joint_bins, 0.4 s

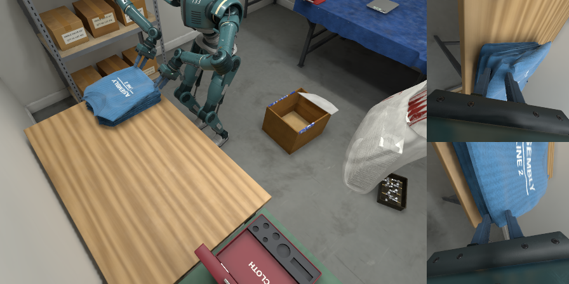R joints 90 32 -120 128 -154 80 25, 440 -111 888, 70 -1 -71, 71 -3 70, 31. L joints 82 43 -113 128 -162 66 13, 450 106 886, 69 -19 -70, 71 -1 70, 30. Torso joints 398. Base. Camera 985 1148 1871, -40 -45 -80, -74 67 0

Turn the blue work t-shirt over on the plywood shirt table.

144 134 142 148 161 138 121 96 149 133 132 149 162 138 123 97 127 128 128 128
